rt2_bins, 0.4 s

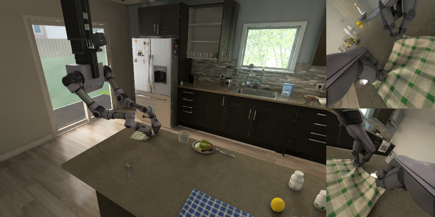R 653 -51 48, 19 28 -94, 83 47 30, 0, tips 14 41 125, 20 48 125, 5 50 126, -12 43 55, -28 40 51. L 663 66 15, 0 -1 -100, -84 54 -1, 0, tips 14 -42 125, 20 -48 125, 5 -44 125, -12 -42 56, -28 -40 51. Base. Camera 1274 -1276 852, -34 86 -37, 93 37 0

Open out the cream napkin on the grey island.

0 128 128 128 128 128 128 255 128 128 128 128 128 128 128 128 128 128 128 128 128 128 128 128 129 135 116 125 128 255 128 128 128 128 128 128 128 128 128 128 128 128 128 128 128 128 128 128
